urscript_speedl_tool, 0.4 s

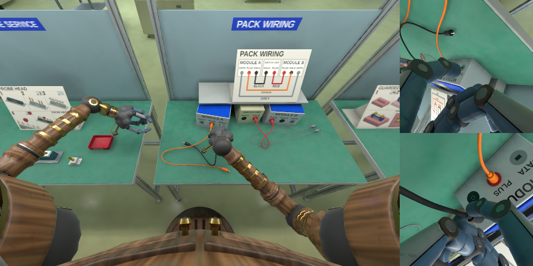R 123 756 498, 10 71 69, 14 -70 70, 0, tips 0 34 114, 12 1 178, 0 -8 139, -11 0 178. L -298 699 526, 72 68 10, -69 72 8, 0, tips 0 -35 115, 25 0 179, 0 8 139, -25 0 179. Base. Head 0 56. Camera 878, 0 83 56, 100 0 0

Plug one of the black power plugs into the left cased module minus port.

speedl(in_tool([-0.019, 0.013, 0.032, 0.02, -0.08, 0.00]), a=5) # right
rq_move(255) # right
set_thumb([0.000, 0.000, 0.000]) # right
set_index([0.000, 0.000, 0.000]) # right
set_middle([0.000, 0.000, 0.000]) # right
set_ring([0.000, 0.000, 0.000]) # right
speedl(in_tool([0.005, 0.005, -0.029, -0.05, -0.21, -0.61]), a=5) # left
rq_move(255) # left
set_thumb([0.000, 0.000, 0.000]) # left
set_index([0.000, 0.000, 0.000]) # left
set_middle([0.000, 0.000, 0.000]) # left
set_ring([0.000, 0.000, 0.000]) # left
set_base([0.000, 0.000, 0.000])
set_head([0.00, 0.00])
